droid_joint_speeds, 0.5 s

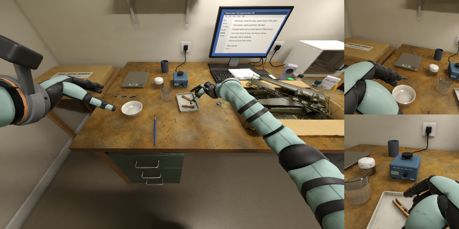R joints 73 40 -31 73 78 -59 68, 744 -97 83, 7 70 -71, 100 -9 1, 59, tips 13 -9 103, 12 89 104, 5 37 62. L joints 25 137 24 142 -118 55 -44, 477 165 284, 46 -58 -67, -78 -62 1, 81, tips 13 10 103, 18 -89 104, 3 -89 105. Torso joints 105. Camera 257 1 451, 69 1 -72, 1 -100 0

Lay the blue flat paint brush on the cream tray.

[0.18, -0.03, -0.01, 0.04, 0.44, -0.24, -0.58, 0.68, 0.002, 0.040, -0.028, 0.002, -0.042, -0.026, 0.000, 0.000, 0.000, 0.00, 0.00, 0.00, 0.00, 0.00, 0.00, 0.00, 0.00, 0.000, 0.000, 0.000, 0.000, 0.000, 0.000, 0.000, 0.000, 0.000, 0.000]
